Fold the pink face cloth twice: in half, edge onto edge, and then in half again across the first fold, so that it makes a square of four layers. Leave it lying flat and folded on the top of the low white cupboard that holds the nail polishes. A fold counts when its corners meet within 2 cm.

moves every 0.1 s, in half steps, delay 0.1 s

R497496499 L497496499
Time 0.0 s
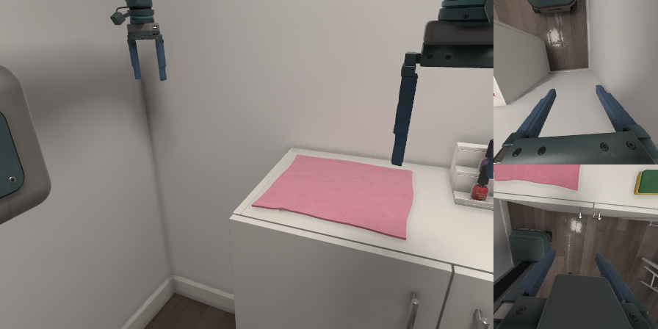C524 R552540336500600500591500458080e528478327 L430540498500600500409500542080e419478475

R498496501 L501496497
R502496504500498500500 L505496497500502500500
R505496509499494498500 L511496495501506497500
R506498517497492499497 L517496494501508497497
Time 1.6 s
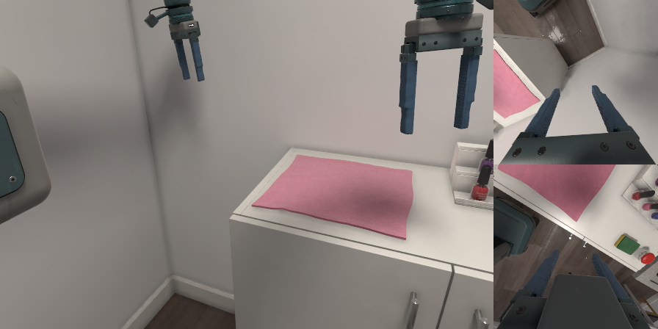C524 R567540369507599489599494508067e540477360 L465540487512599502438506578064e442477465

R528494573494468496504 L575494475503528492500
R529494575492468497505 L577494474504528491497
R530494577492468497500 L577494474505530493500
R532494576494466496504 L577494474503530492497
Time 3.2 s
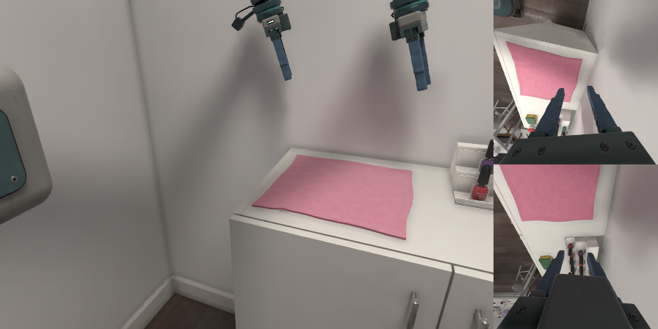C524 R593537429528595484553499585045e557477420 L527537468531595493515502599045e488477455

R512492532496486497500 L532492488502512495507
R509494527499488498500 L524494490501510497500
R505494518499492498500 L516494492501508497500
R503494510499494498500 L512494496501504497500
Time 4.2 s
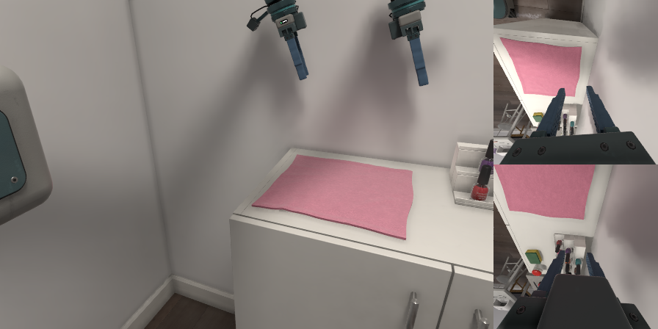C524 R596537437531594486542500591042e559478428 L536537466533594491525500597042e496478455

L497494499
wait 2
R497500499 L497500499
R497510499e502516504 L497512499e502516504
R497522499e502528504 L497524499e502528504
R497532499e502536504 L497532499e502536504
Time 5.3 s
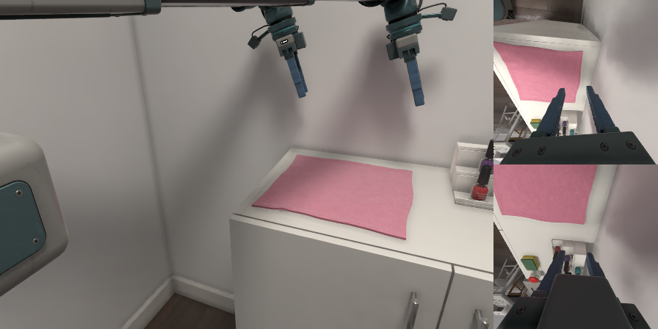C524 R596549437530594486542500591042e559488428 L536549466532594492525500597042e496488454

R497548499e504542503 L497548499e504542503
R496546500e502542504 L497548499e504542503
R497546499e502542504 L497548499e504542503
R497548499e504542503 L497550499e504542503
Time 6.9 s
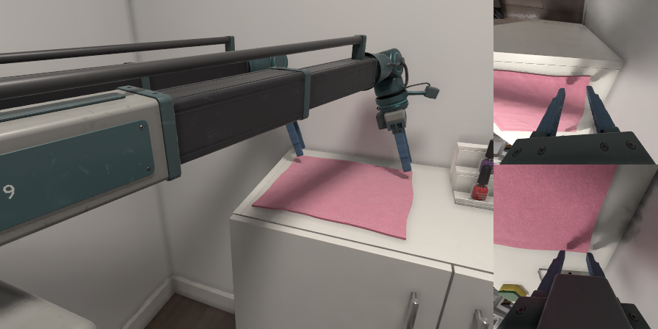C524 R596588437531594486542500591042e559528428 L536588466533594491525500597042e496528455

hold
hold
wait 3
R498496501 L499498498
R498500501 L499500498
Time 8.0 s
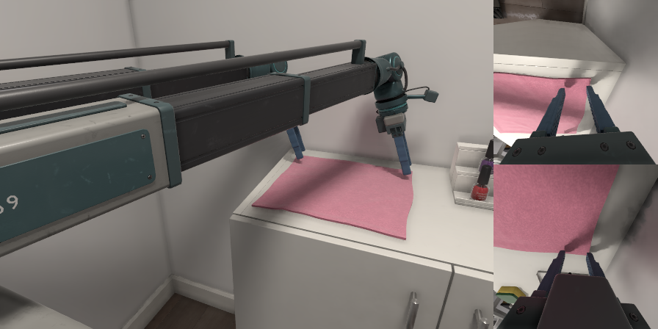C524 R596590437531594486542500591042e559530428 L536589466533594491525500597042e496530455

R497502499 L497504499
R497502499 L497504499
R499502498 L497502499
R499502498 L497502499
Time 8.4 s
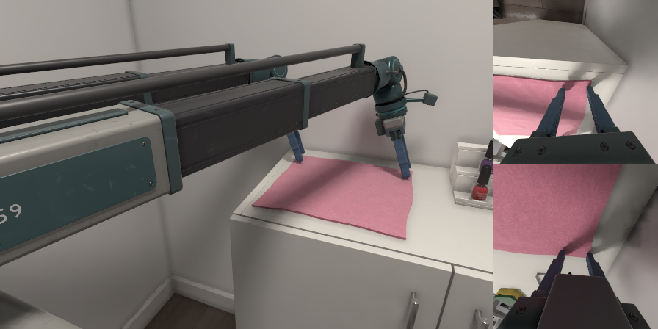C524 R596591437531594486542500591042e559532428 L536591466533594491525500597042e496532455

R497500499 L497500499
R497498499 L500500500
R498498501
hold
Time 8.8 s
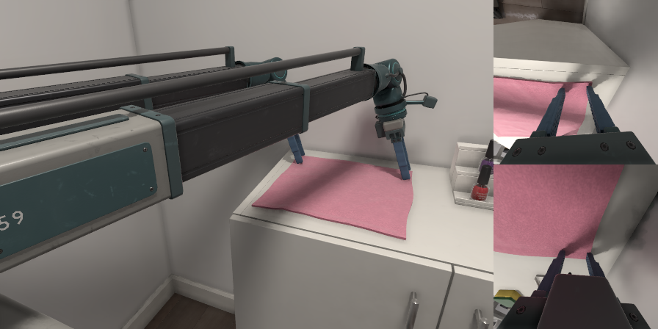C524 R596593437531594486542500591042e559533428 L536593466533594491525500597042e496533455

L497496499
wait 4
L497498499
R497498499
hold
hold
hold
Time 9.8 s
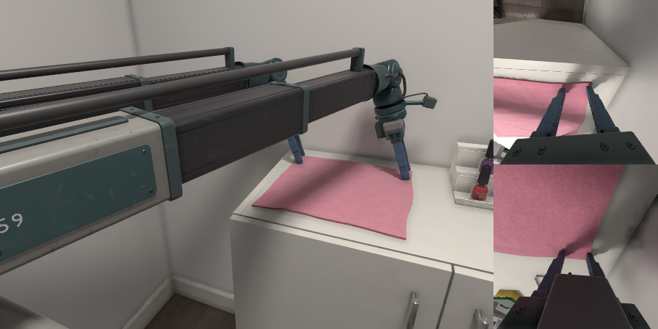C524 R596593437531594486542500591042e559534428 L536593466534594491525500597042e496534455

R498496501500500500495 L498498501500502500495
hold
hold
hold
hold
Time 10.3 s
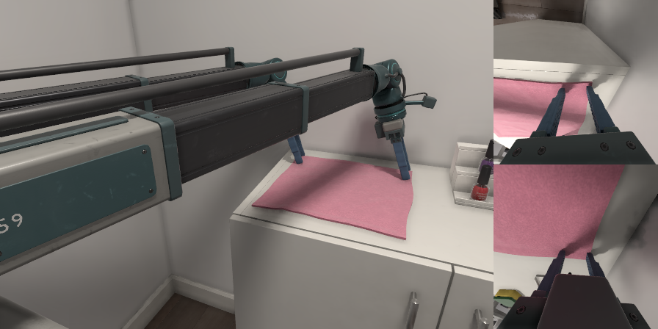C524 R596593437532594485542500591038e559534428 L536593466534594491526500596042e496534455

hold
R500498500501500502497 L499498498500500500497
hold
R499496498500500500500
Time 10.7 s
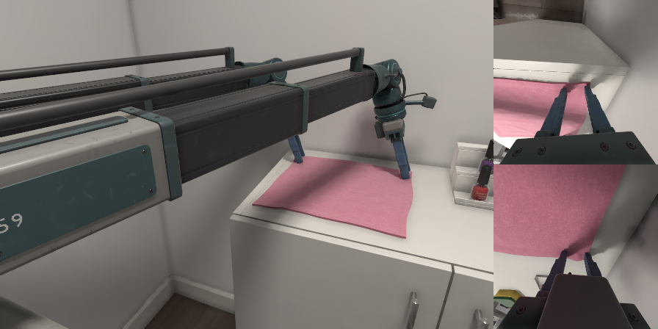C524 R596593437531594485542500591035e559534428 L536593466534594491526500596034e496534455

hold
R500496500500500500497 L498498501500500500497
hold
hold
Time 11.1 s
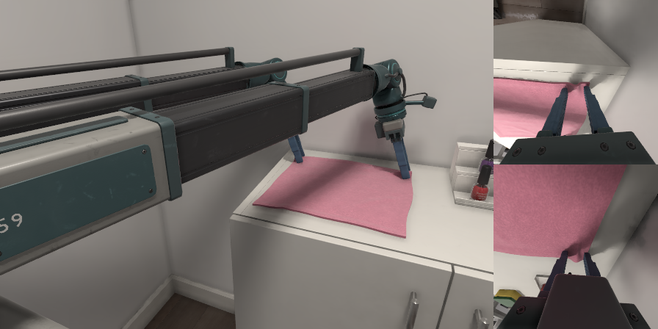C524 R596593437531594485542500591032e559534428 L536593466534594491526500596032e496534455

hold
R499498498500500500496 L497498499500500500496
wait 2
L500498500
R500496500500500500497 L500498500501500502497
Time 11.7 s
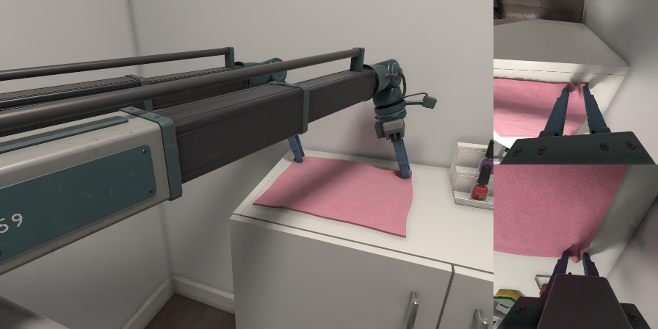C524 R596593437531594485542500591028e559534428 L536593466534594491526500596028e495534455

hold
hold
hold
R499498498500500500496 L497496499500498500496
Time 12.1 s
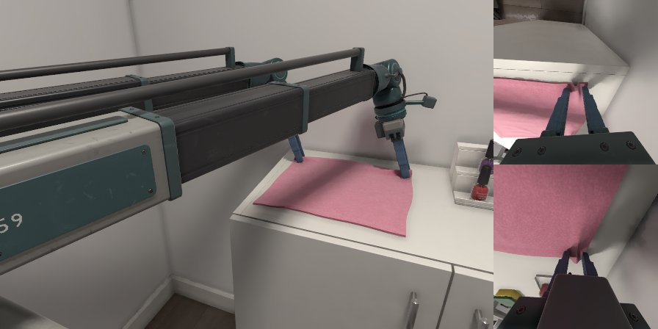C524 R596593437531594485542500591025e559534429 L536593466533594491526500596025e496534455

hold
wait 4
R500498500500500500495 L498498501500500500495
hold
L498498501500500500495
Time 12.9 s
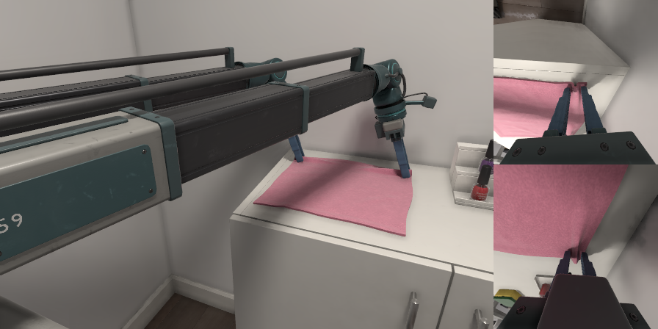C524 R596593437531594485542500591021e559534428 L536593466534594491526500597021e495534455

hold
hold
hold
R499496498500500500496 L497498499500500500496
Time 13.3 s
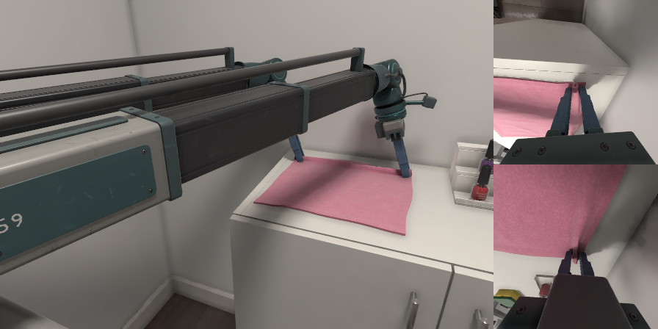C524 R596593437531594485542500591016e559534429 L536593466534594491526500597016e495534455

hold
hold
hold
R500498500500500500497 L498498501501500502497
R500498500500500500505 L498498501501500502497
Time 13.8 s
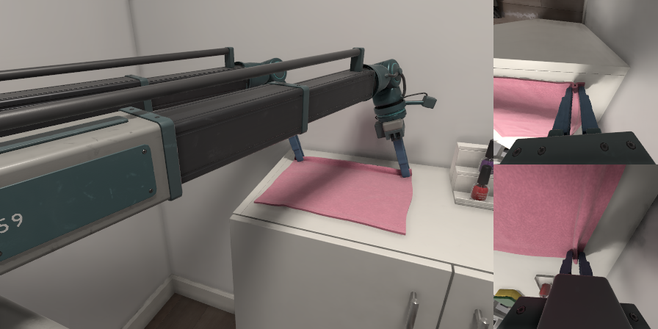C524 R596593437531594485542500591009e559534428 L536593466534594491526500597010e495534455

R499498498502500499514
hold
R500498500500500500497 L497498499500500500497
R500498500500500500496 L497498499500500500497
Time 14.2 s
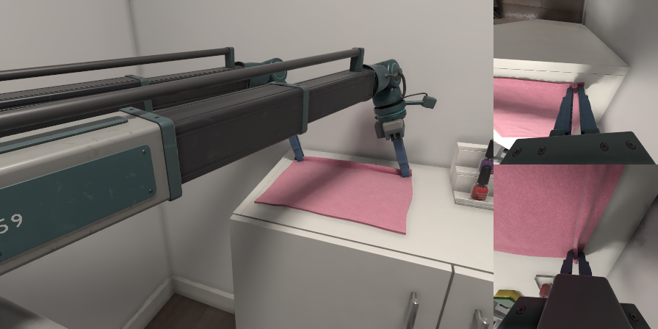C524 R596593437532594486542500591018e559534428 L536593466534594491526500597008e496534455

hold
hold
hold
hold
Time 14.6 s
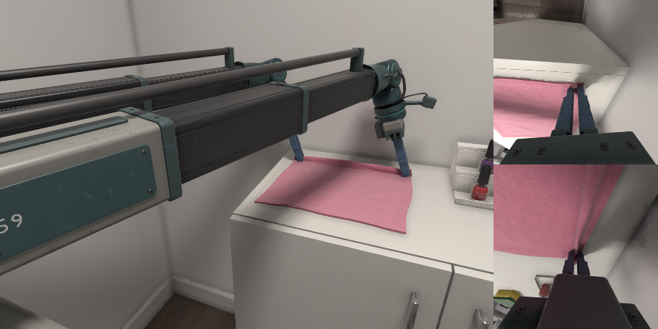C524 R596593437532594486542500591006e559534428 L536593466534594491526500597008e495534454

hold
hold
R500496500500500500490
hold
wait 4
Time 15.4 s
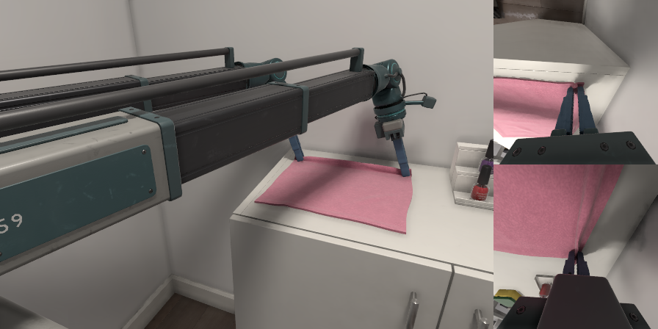C524 R596593437532594485542500591004e559534428 L536593466534594492526500597008e495534454

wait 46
R499496498506500499500 L500496500504502500500
R499496498510500497500 L500496500510504497500
R499496498512500494500 L500494500512502494500
R499494498514500493500 L497492499514502493500
R499494498517500494500 L497492499515504494500
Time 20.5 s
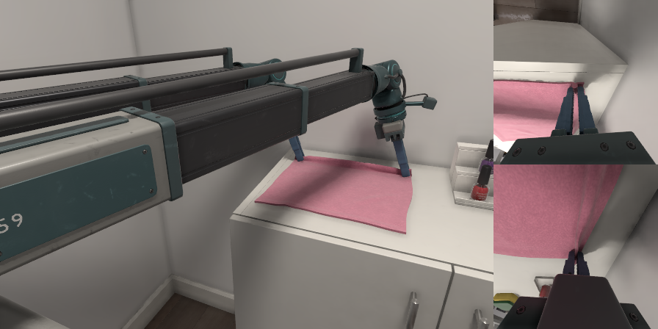C524 R596593437534594491542494591004e557534425 L536592466536593496527494596007e494534452

R499492498517500494500 L497490499517504494500
R499488498518500491500 L499488498518504491500
R499486498520500490500 L496486497518504491500
R498484496520500490500 L495484496519504493500
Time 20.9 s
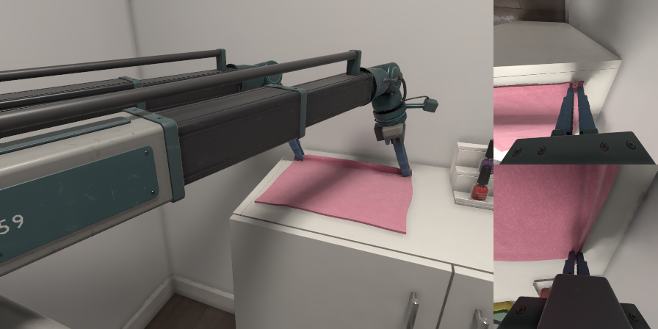C524 R596592437539592502541481589004e554534418 L536591466541591507529480594007e491534445

R497482495520500490500 L495482496520504492500
R495480494521500489500 L495480494520502492500
R495478494521500489500 L495478494520502492500
R494476492520500492500 L494476492520504492500
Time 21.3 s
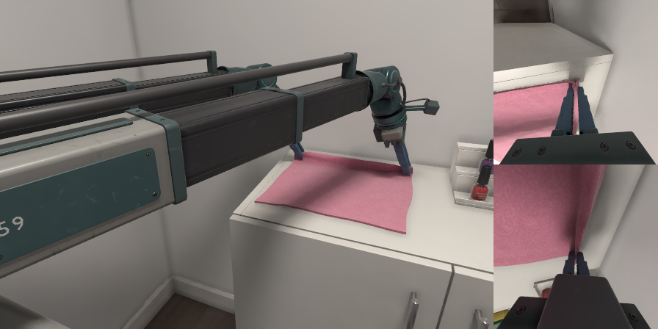C524 R596590436545588515539465585004e549534409 L535589465546587519530465589007e486534437

R493474490520500492500 L493476490519504493500
R491474487520500490500 L493476486519504493500
R492474484518500491500 L490476485520504494500
R492472484518500491500 L489474483519502493500
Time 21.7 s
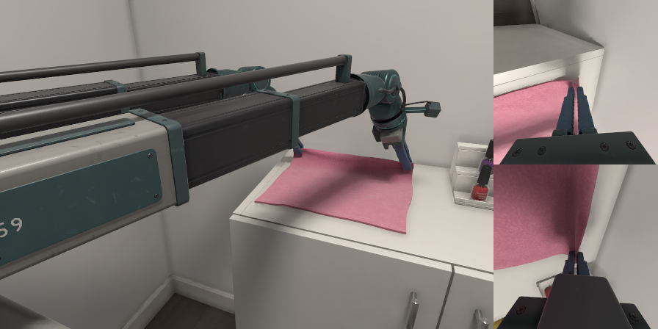C524 R595585434550582528537450579004e544534400 L534584463552580529530451581006e482534429

R489472483520500490500 L488474481519502493500
R487472480518500491500 L487474480517502494500
R486472478516500492500 L489476479515502494500
R485474476514500493500 L486476478516502496500
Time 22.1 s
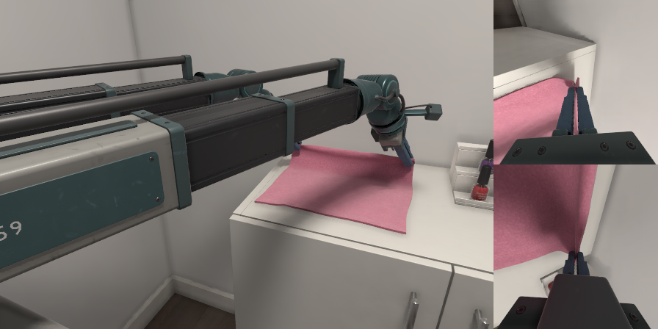C524 R593581430555574538533438571004e539534390 L532580459556573539529438573005e476534419

R486474473514500493500 L485476476515502494500
R486474473512500494500 L485478474513502495500
R485476474511500495500 L484480472512502496500
R484478472511500495500 L484480472510502497500
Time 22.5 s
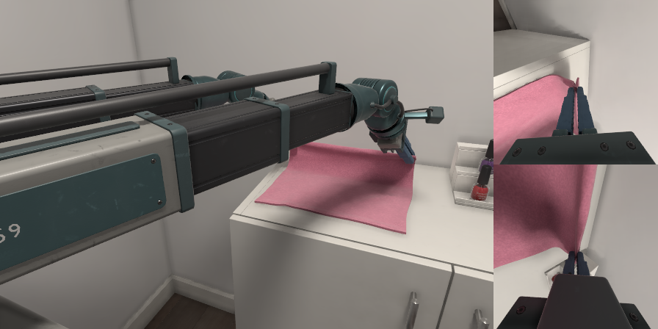C524 R590576425559567545530430564004e534534380 L529576454559566546528430565005e471534411

R483480471509500495500 L482482473510500497500
R483482471509500495500 L484484472508500498500
R483484471507500496500 L483486471505502497500
R484486472505500497500 L483488471505502497500
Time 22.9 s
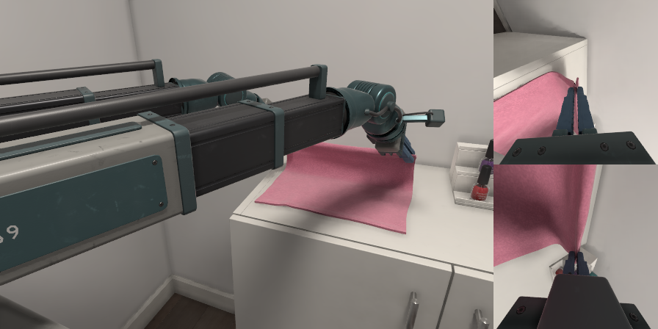C524 R587573419561562550528425560004e529534372 L526573448561562550527425560005e467534403

R484488472505500497500 L482488473505500497500
R485490474 L485490474
R485490474504500498500 L485492474502500499500
R485492476 L485494476503500501500
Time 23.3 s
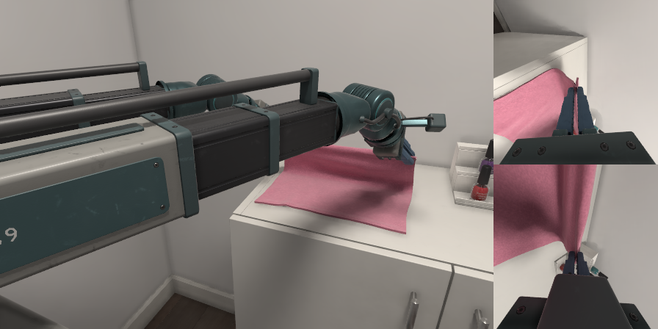C524 R583571413561559552527422557004e525534365 L523571441562559551526422557005e463534396

R486492478 L486494478
R488494481502500499500 L487496480
R489494483 L489496483500500500500
L492496488
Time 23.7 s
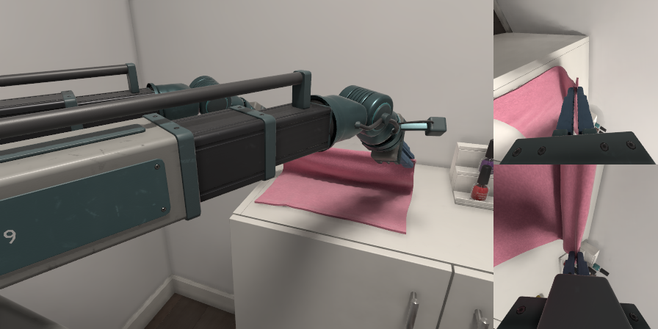C524 R581571408562559553526422556004e522534360 L521571437562559552527422556005e460534391

hold
hold
hold
hold
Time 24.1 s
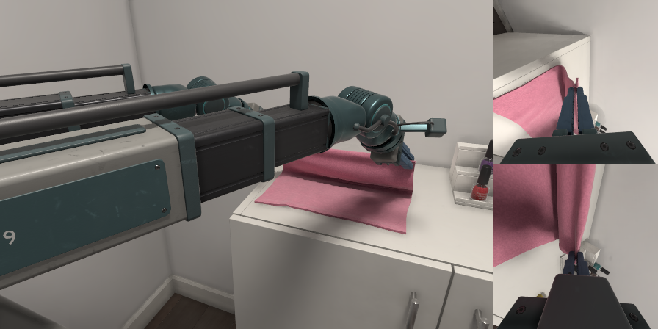C524 R580571407562559553526422556004e521534359 L520571435562559552527422556005e459534390

hold
hold
hold
hold
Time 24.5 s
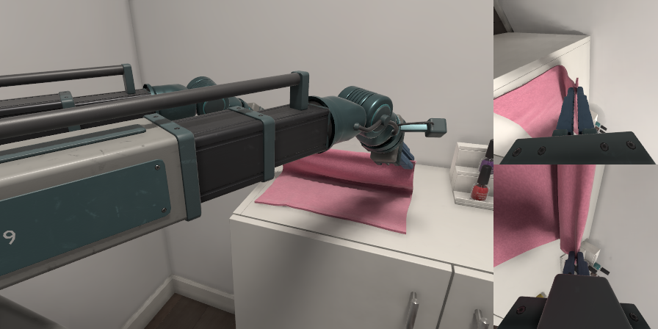C524 R580571407562559553526422556004e521534359 L520571435562559552527422556005e459534390

hold
hold
hold
R499504498e499510498 L497504499e500510500
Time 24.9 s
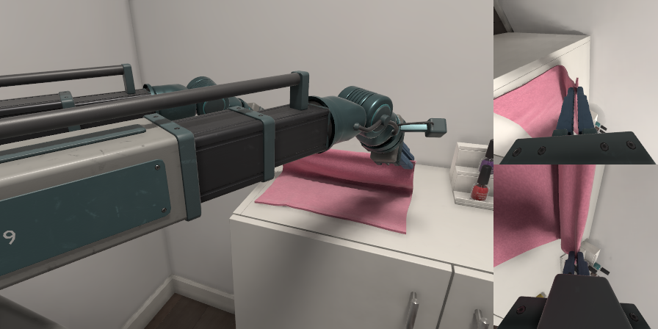C524 R580571407562559553526422556004e521534359 L520571435562559552527422556005e459534390

R499520498e499526498 L497520499e500526500
R497534499e500538500 L497536499e500538500
R497538499e497542499 L497540499e500542500
R497532499e497538499 L497534499e500538500
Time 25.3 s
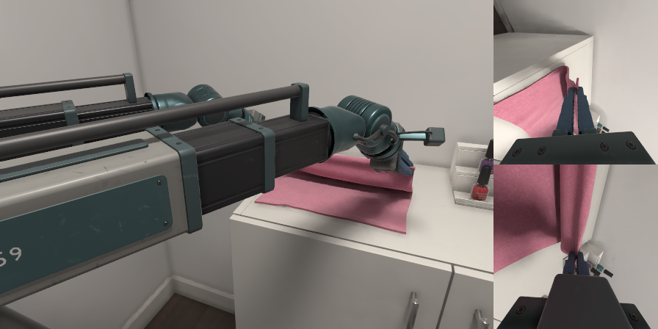C524 R580576407562559553527422556004e521539359 L520576435562559552527422556005e459539390

R499518498 L497518499
hold
L497496499
hold
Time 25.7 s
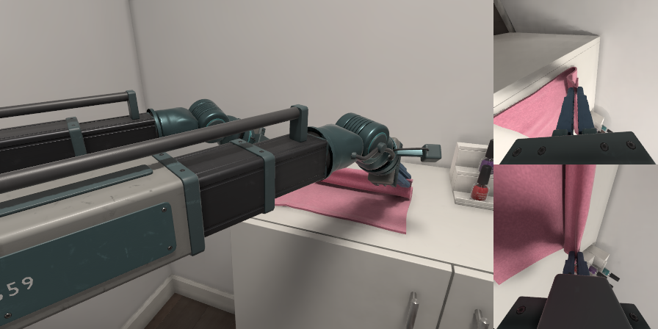C524 R581581407562559553526422556004e521544359 L520581435562558552527422556005e459544390

hold
R496496497 L496496497
R495496494 L495496494
R493496490 L493498490
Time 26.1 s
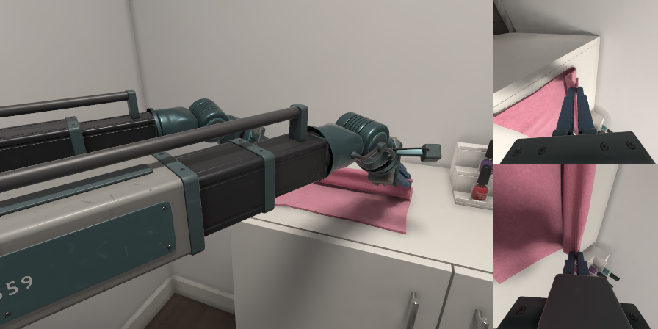C524 R580581406562559552527422556004e521544359 L520581435562559552527422556005e459544390

R492498488 L492500488498500501500
R490500485497502499500 L490502485
R489502483 L490502480496500502500
R487502480496500502500 L487504480495500503500
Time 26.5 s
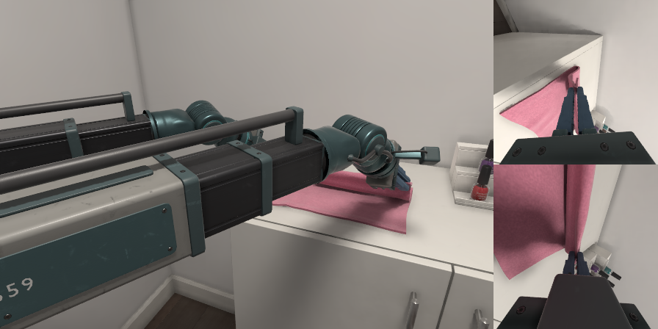C524 R579582404562560551527423557004e520544357 L518582432562560551527423557005e458544388

R488506477495500503500 L486506478493500504500
R486508478493500504500 L485508476493500504500
R486510478492500502500 L486510478492500502500
R486510478490500503500 L486512478490500503500
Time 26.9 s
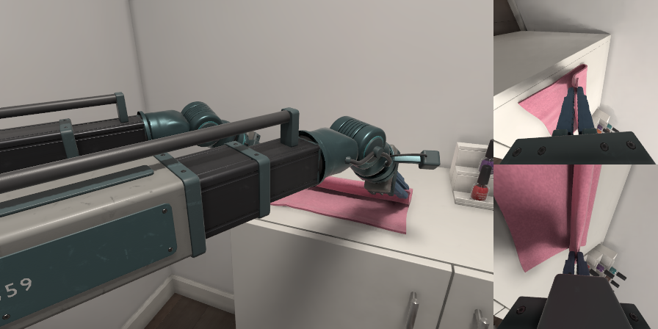C524 R576584399560563548529426561004e518544355 L516584427560563548529426561005e456544386

R487510480491500505500 L486512478489500505500
R488510481491500505500 L487510480491500505500
R488510481491500505500 L487510480491500505500
R489508483493500504500 L489508483493500504500
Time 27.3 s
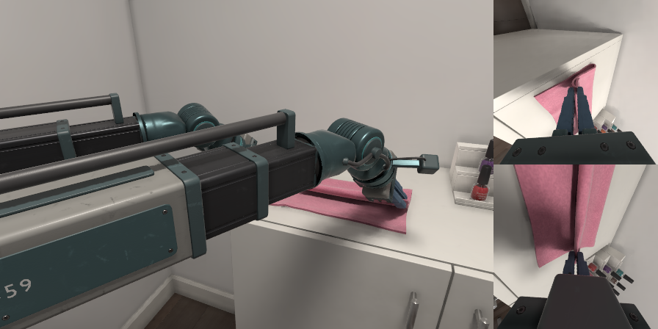C524 R574587395558568544531431566004e517544353 L513587423558569544531432566005e455544384

R493506486492500502500 L491508487493500504500
R495504489494500501500 L493504490495500503500
R495502494496500502500 L495502494
R496500497 L496500497498500501500
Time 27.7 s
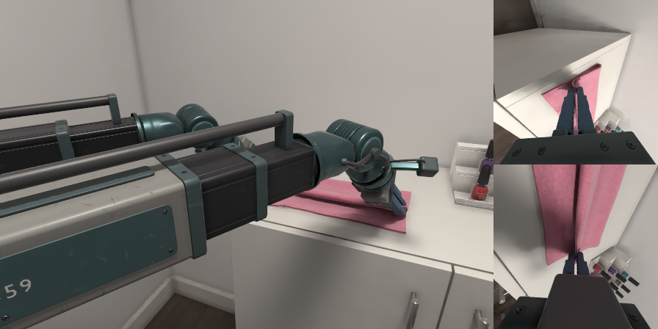C524 R573589392557571541532435569004e516544352 L512589420557571541532435569005e454544383

R497498499498500501500 L497498499
hold
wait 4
L495496498
hold
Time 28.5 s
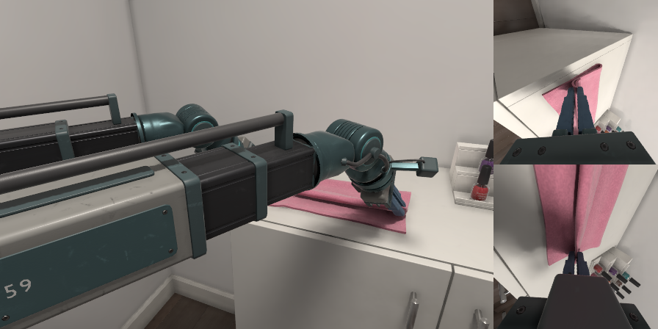C524 R573589392557571541532435569004e516544353 L512589420557572540532436569005e454544383

L497496499
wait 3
R499496498500500500500 L497496499502500499500
R499494498502500499500 L496494497
R499490498504500498500 L496490497504500498500
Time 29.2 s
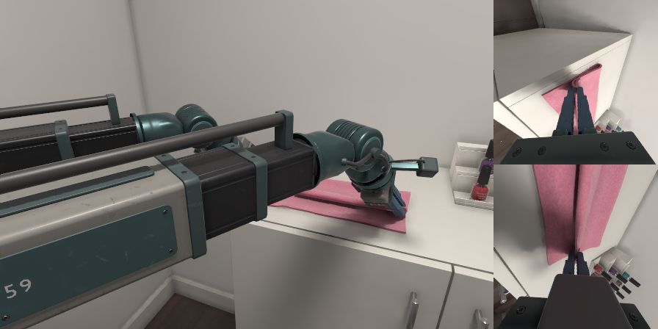C524 R573589392557571541532435569004e516544352 L512589420557572541532435569005e454544383

R497486499505500497500 L495486498507500496500
R496484497507500496500 L494484496509500495500
R498480496509500495500 L495482496509498495500
R498478496511500495500 L496480497511498495500
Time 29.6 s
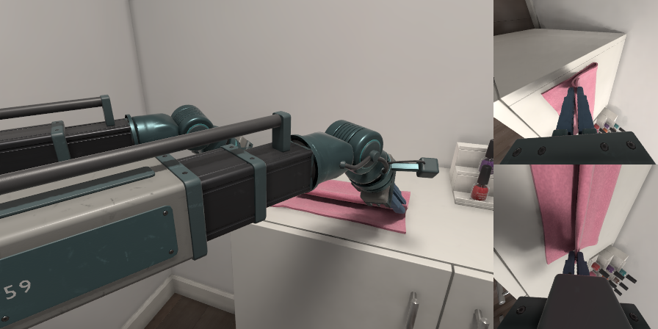C524 R573587392558568544531431566004e515544351 L511587420559568544531431566005e452544381

R498478496511500495500 L497478499512500494500
R499478498511500495500 L495480498511500495500
R500482500507500496500 L496484497507500496500
R499486498505500497500 L497488499505500497500
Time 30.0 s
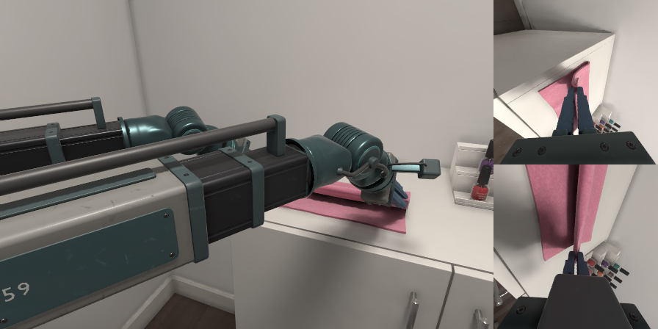C524 R573583391561562549528425560004e513544347 L511583419561562549528425560005e450544377

L497492499
hold
R498494501
hold
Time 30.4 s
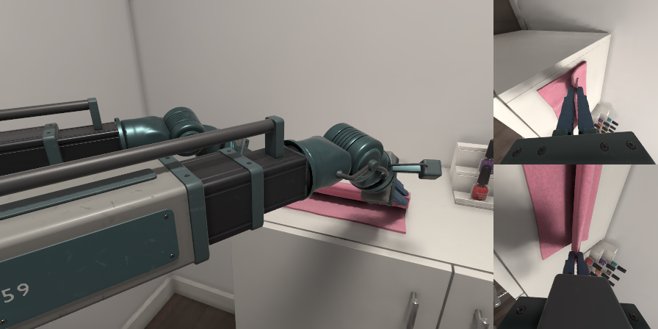C524 R573582391561561551527424559004e513544346 L511582419562560550527424559005e450544377

hold
R499494498502500499540 L497496499502500499540
R499494498502500499540 L497496499502500499540
R497496499500500500540 L497498499500500500540
R497496499500502500540 L496498500500500500540
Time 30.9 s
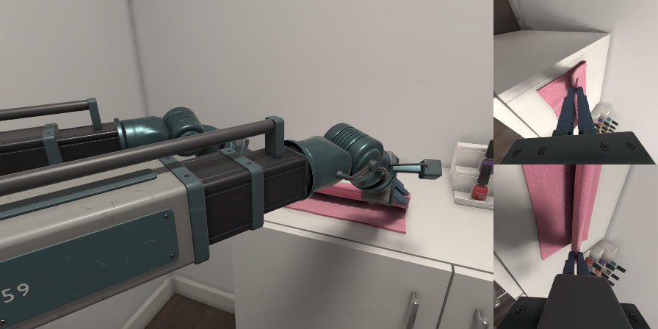C524 R573582391561560551527423558004e513544346 L511582419562560551527423558005e449544376

R500494500499502498540 L496496500500500500540
R498494501500500500540 L497496499500500500540
R497496499500500500531 L500498500500500500536
R497496499500500500500
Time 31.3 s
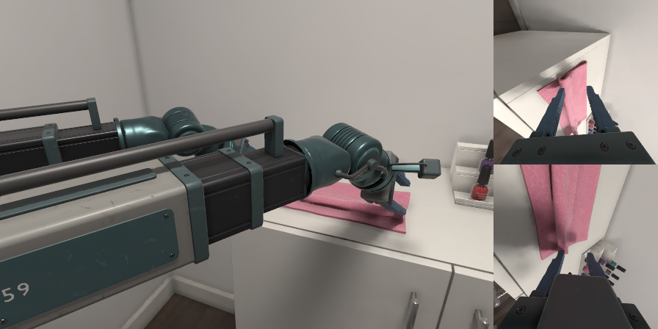C524 R573582391562560551527423558044e513544347 L511582419562560551527423558045e449544377

hold
R497496499 L497496499
hold
hold
hold
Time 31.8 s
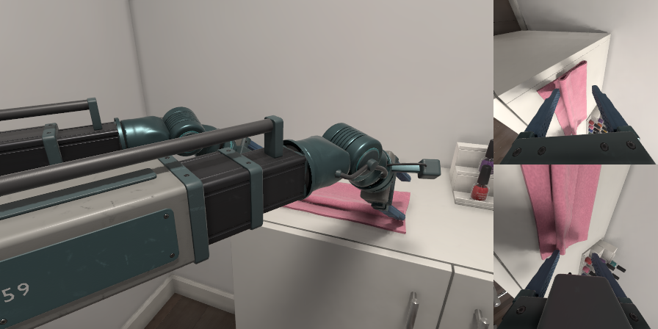C524 R573582391562560550527423558064e513544346 L511582419562560551527423558064e449544377

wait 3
R497496499
hold
hold
R497494499 L497494499
R497482499e499488498 L497484499e501488497
R497466499e499472498 L499468498e501472497
R497452499e497460499 L499454498e501460497
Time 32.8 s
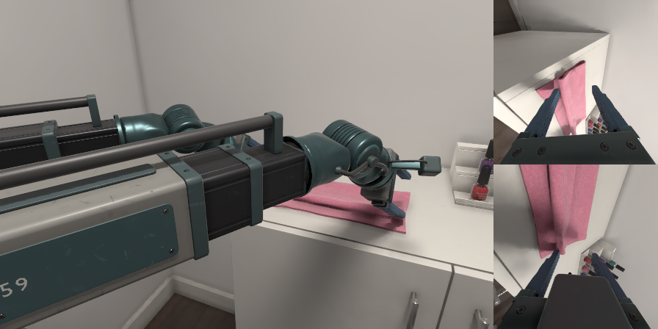C524 R573580391562560551527423558064e513543346 L511580419562560551527423558064e449543377

R497444499e496456497 L497446499e498456496
R497446499500500500500e496456497 L497446499e496456497
R497454499e500458500 L497454499e502458499
R497468499e503468501 L497468499e503468501
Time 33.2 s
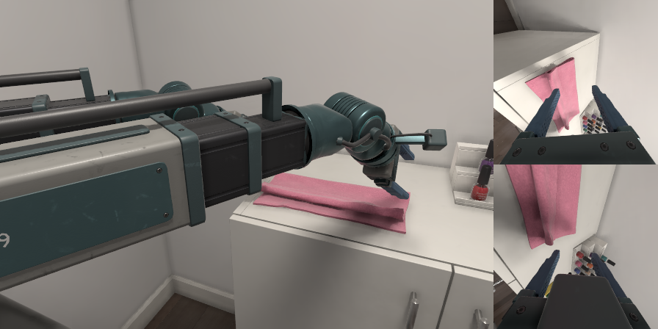C524 R572570391562560551527423558064e512533346 L511570419562560551527423558064e449533376

R497484499
hold
hold
hold
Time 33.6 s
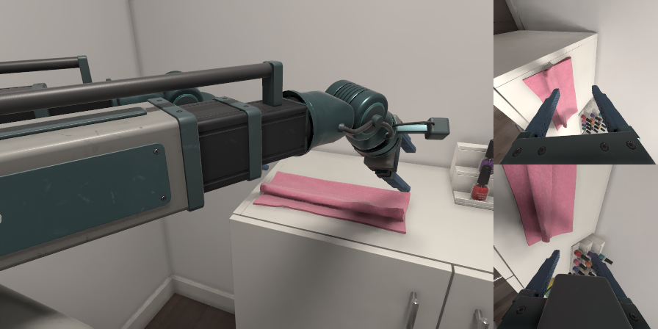C524 R572567391562560551527423558064e512529346 L511567419562560551527423558064e449529377

R497500499498500501500 L499498498498500501500
R496504500496500502504 L502504499496500502500
R493510504493500504500 L504510498493500504500
R490516503489500505500 L504516495489500505505
R488522504483500506500 L506522495484500508500
